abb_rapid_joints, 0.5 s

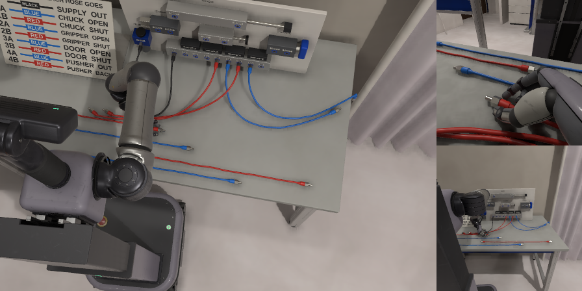R joints 93 2 31 82 132 86 78, 329 -139 791, -5 -75 -66, -99 10 -3, 7, tips 13 26 104, 13 55 106, 6 37 62, -8 34 55. Torso joints 778. Base. Camera -178 -425 2281, 30 4 -95, 9 -100 -2
MoveAbsJ [93.2,1.9,30.9,82.5,131.8,86.3,78.4], vmax, fine, tool0;
g_MoveTo 7.1;
Set_thumb [12.7,26.3,104.3];
Set_index [13.3,55.1,105.6];
Set_middle [5.6,37.0,62.3];
Set_ring [-8.2,33.6,55.5];
Set_torso [778.4];
Set_base [0.0,0.0,0.0];

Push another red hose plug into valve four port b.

MoveAbsJ [92.3,1.8,30.6,81.3,131.4,85.9,78.0], vmax, fine, tool0;
g_MoveTo 0.0;
Set_thumb [12.6,32.3,103.9];
Set_index [13.2,46.3,104.4];
Set_middle [5.6,37.0,62.4];
Set_ring [-8.2,33.6,55.6];
